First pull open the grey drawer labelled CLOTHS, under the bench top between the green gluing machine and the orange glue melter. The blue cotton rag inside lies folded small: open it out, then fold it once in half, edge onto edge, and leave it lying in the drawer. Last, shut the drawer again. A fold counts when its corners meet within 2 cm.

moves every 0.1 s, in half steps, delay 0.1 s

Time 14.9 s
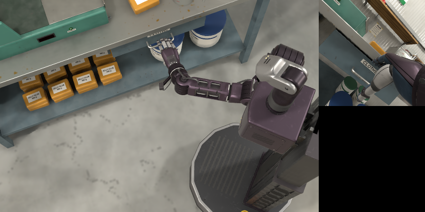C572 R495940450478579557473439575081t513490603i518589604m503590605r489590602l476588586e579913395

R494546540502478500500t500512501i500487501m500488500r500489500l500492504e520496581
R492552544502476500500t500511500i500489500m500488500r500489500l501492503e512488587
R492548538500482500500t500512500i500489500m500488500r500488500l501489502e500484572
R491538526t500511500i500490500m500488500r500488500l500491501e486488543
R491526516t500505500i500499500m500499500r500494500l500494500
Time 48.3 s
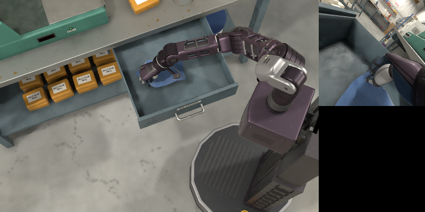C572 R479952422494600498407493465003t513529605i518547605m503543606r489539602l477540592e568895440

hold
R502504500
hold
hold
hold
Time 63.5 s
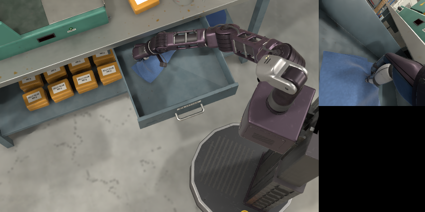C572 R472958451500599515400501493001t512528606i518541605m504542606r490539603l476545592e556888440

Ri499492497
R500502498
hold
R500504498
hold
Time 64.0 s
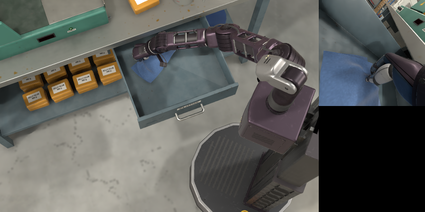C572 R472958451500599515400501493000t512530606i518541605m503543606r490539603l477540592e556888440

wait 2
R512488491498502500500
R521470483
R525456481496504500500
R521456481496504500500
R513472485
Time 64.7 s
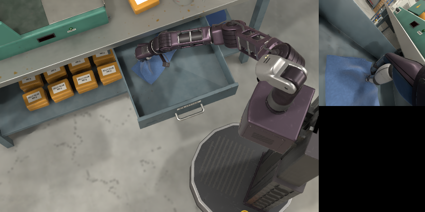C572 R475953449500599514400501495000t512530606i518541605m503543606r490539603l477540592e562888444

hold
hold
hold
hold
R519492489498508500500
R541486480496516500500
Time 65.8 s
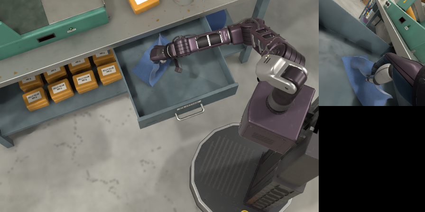C572 R490946442501600508401500514000t512530606i518541605m503543606r490539603l477540592e581892447

R588506448494532502500
R585514446496530500500e569520473
R585520444496530500500
R583524444496528500500
R581528444494526500500
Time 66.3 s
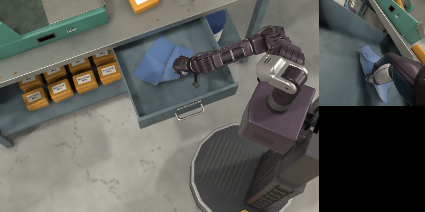C572 R514947429500600502410499543000t512530606i518541605m503543606r490539603l477540592e600897442

R562530453496518498500
R538528468498510496500
R517518483
hold
hold
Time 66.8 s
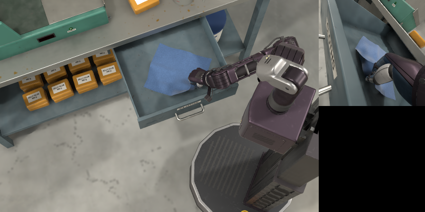C572 R528953420501600499417501555000t512530606i518541605m503543606r490539603l477540592e610901433

R500500498
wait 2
R500500498500492500500
R502502496500484500500
R504502494500474500500
R504500494500468500500
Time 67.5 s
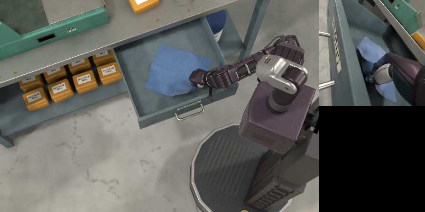C572 R529953419501600499413501549000t512530606i518541605m503543606r490539603l477540592e611900435

R504500492500464500500
R504502492500462500500e498470540
R504502494500462500500e496468540
R506502494500462500500
R506502492500464500500
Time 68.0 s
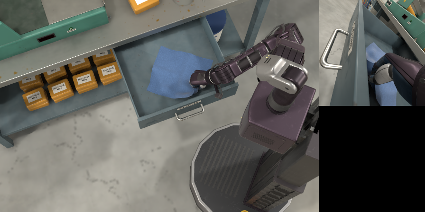C572 R530954417501600500402501519000t512530606i518541605m503543606r490539603l477540592e611894443

R507502490500464500500
R509504488498464500500
R509506486498462500500
R509506486500462500500
R509506486500464500500
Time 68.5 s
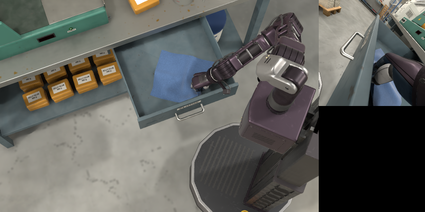C572 R532955415501600500400501491000t512530606i518541605m503543606r490539603l477540592e609888450

R507506488500470500500
R506504492500480500500
R504502496500490500500
hold
hold
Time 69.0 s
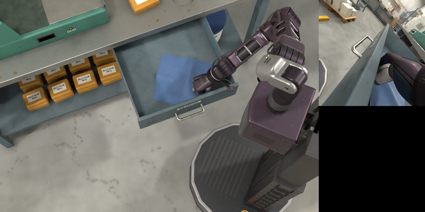C572 R534956413500600501405501469000t512530606i518541605m503543606r490539603l477540592e607884454

hold
R498500498
hold
Rt501510497i499498499m500500499r499505500l498505501
Rt501499499i500509501m500509500r499511501l498511501
Rt501491499i499513500m500512500r499518500l499521501
Rt501490499i499517501m500512499r500513500l500515500
Ri499514499m500510499r501507499l501508499
Ri500508499m500505500r501506499l501504499
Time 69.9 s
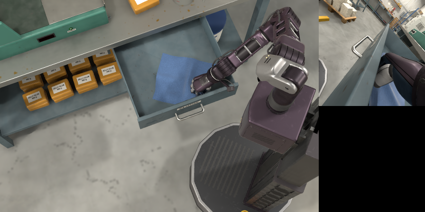C572 R533956412500600501405501469015t513524605i518551606m503554605r489554603l475557593e606884454

Rl501503499
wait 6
R498500498
hold
hold
hold
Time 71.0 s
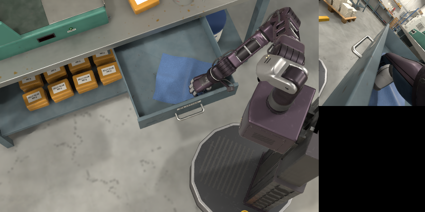C572 R533956412500600501405501469026t513520604i518559605m503559605r490560602l477561592e606884453

R512498501
R524494505
R533478512
R531460516
R513442521
R489432527500504500500
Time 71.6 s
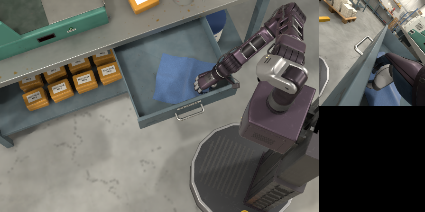C572 R539952415500600501405501469026t513520604i518559605m503559605r490560602l477561592e611879456

R460434532500510500500
R438440537498514500500
R428446540498516500500
R426446542500518500500
R424446542500518502500
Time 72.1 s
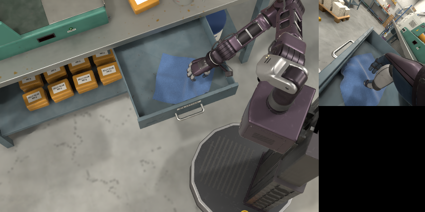C572 R529936423500600500403500477026t513520604i518559605m503559605r490560602l477561592e607872461

R426446540500516502500
R440456533500514502500
R457470524500510500500
R477484511
hold
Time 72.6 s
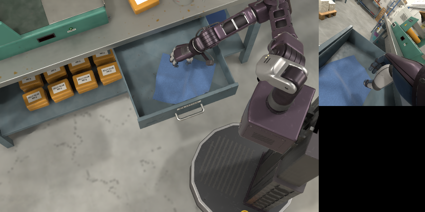C572 R513925432500600499401499490026t513520604i518559605m503559605r490560602l477561592e597872463

R500498498
hold
hold
R506522502502508500500t500489500i500512500m500512500r500511500l500511500e506504498
R514548503502518500500t500478500i500522500m500522500r500518501l500519498e514516491
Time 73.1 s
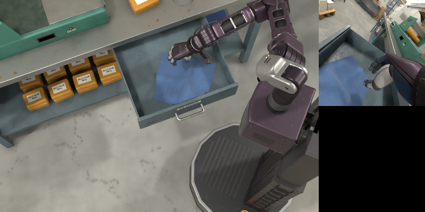C572 R512924433500600499400500490026t513520604i518559605m503559605r490560602l477561592e597872463

R522578505500528498500r500517501l500518498
R526596505500534498500r500513500
R524598505500534498500l500504499
R520592503500528500500
R514574501502518500500
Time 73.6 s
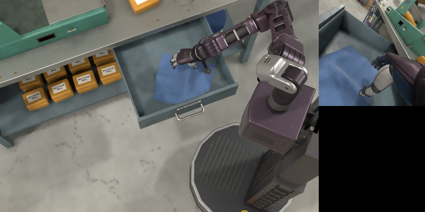C572 R517943434501600499401501513069t513498605i518580605m503580605r489580602l477580590e600881457

R508560500502510500500
R504544500
R502530498500502500500
R502516498
hold
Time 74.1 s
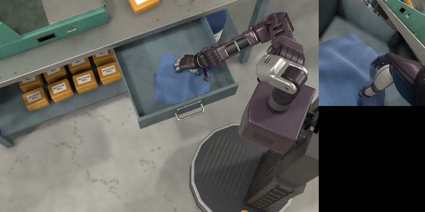C572 R519957435501600500403501522070t513497604i518581605m503580605r489581602l476582589e601888451

hold
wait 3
R500502500
hold
R496504504500498500500
R493502512500492500500
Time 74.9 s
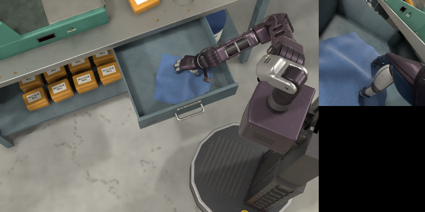C572 R519958435501600500403501522070t513497604i518581605m503580605r489581602l476582589e602889451

R487502525500486500500
R482504537500478500500
R480504541500474500500m500501500
R482502537500470498500
R487502525500468498500
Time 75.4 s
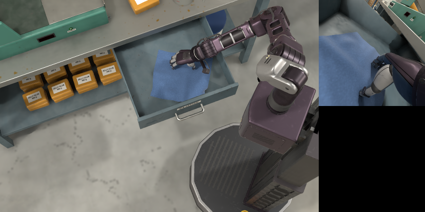C572 R515959442500600500400500506070t513497604i518581605m504580605r489581602l476582589e597884455

R493502512500468498500
R498502502500466500500m500502500
R500500498500466500500
R502500498500466498500
R500502498500466498500
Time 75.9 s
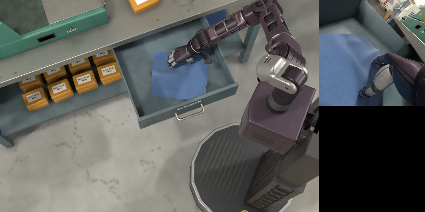C572 R514959445500600500402500480071t513498604i518581605m503581605r489581602l476582589e590876461

R500502498500470498500m500500501
R500500496500478500500
R500500494500486500500
R502500494500492498500
Rm500499500
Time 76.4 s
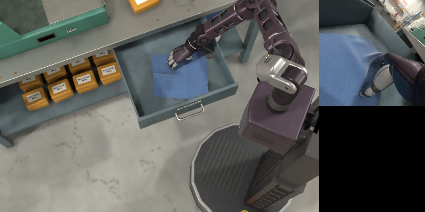C572 R514959445500600501409500459071t513498604i518581605m503582605r489581602l476582589e583870464

R500502496
hold
hold
R502484496m501499501
R502466496
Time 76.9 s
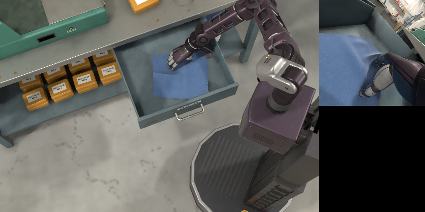C572 R514959445500600500409501458071t513498604i518581605m503581605r489581602l476582589e583870463

R499442488500502500500m500499500
R499426480500504500500
R500416468500508500500m500500499
R502416460500512500500
R504432464500510500500m500501500
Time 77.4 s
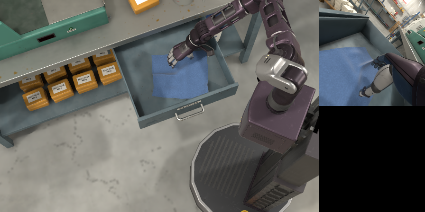C572 R514944442501600501408501460070t513498604i518581605m503580605r489581602l476582589e588863467

R503452474500508500500
R501474486
hold
hold
hold
R496500496500508500500t500512500i500488500m500488500r500488500l501493503
